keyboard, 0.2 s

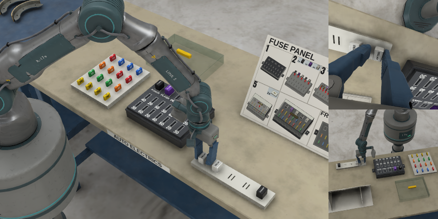R 20 1181 988, -1 100 0, -76 -1 65, 32. Base. Camera 1221, -6 70 71, 100 8 0

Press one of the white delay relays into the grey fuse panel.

> d1 f3 s1
